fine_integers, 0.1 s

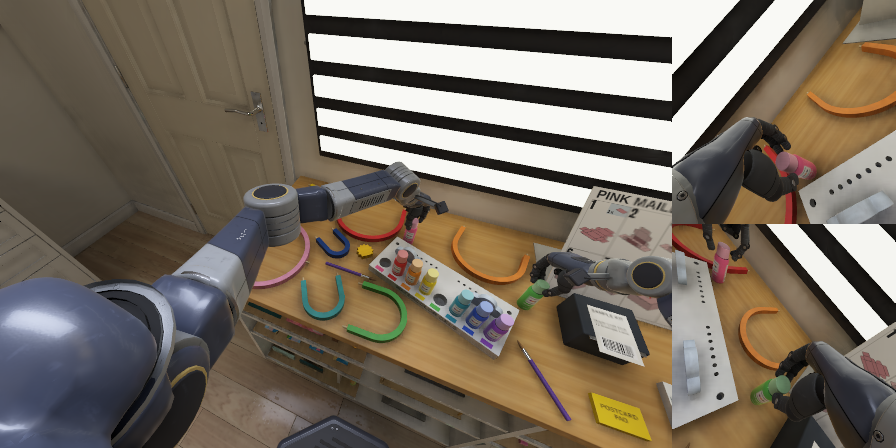R 613 -302 97, -1 1 -100, 92 39 0, 20, tips 14 29 124, 24 64 125, 6 63 125, -10 43 56, -22 42 51. L 709 32 94, 0 0 -100, -93 36 0, 36, tips 15 -21 124, 24 -72 125, 7 -72 125, -10 -40 66, -21 -40 59. Base. Camera 109 31 655, 64 28 -72, 40 -92 0
61276,-30242,9745,-17367,-26082,-28,1988,1415,2857,12388,2410,6379,12522,561,6310,12493,-991,4267,5552,-2185,4193,5061,70921,3192,9391,-17725,25926,-20,3595,1517,-2115,12390,2365,-7223,12532,653,-7197,12506,-1029,-4043,6581,-2146,-3954,5883,0,0,0

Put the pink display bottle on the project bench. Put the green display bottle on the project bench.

61356,-30244,9551,-17388,-26083,-46,2145,1410,2695,12389,2401,6529,12526,560,6460,12497,-1008,4250,5566,-2134,4162,5086,70908,3190,9403,-17724,25928,-23,3591,1535,-2117,12392,2362,-7231,12529,650,-7215,12505,-1032,-4049,6588,-2088,-3962,5914,5,4,0
